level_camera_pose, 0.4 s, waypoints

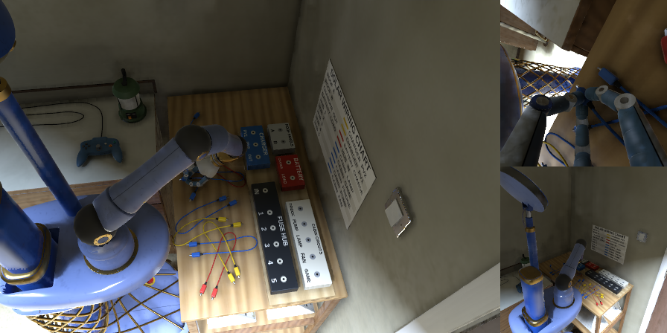R -175 1280 811, -70 71 -6, 71 70 7, 6, tips 0 -8 143, 12 4 146, -12 4 146. Base. Camera 2098, 3 83 56, 100 -4 0
R456820453430571494571570507006t500500500i500500500m500500500 B500500500

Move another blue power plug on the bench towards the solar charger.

R456814453430571494571570507000t500509495i477491485m523491485
